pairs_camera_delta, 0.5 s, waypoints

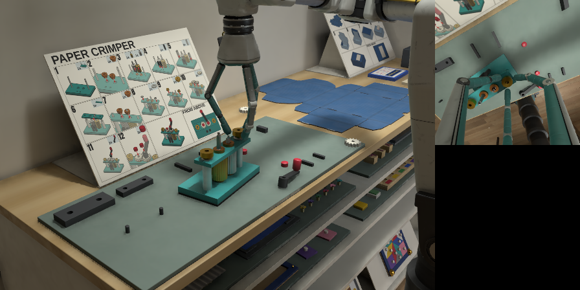R 46 -33 998, 3 92 38, 99 3 -13, 33, tips 0 -23 199, 20 11 199, -20 12 199. Base. Camera 485, -1 -92 -40

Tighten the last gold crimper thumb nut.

position x=+0 y=+2 z=+2 rotation rx=-0.2 ry=-13.2 rz=-5.7 thumb thumb_x=+0 thumb_y=+1 thumb_z=+0 index index_x=+0 index_y=+0 index_z=+0 middle middle_x=+0 middle_y=+0 middle_z=+0 | base forward=+0 left=+0 turn_left=+0.0
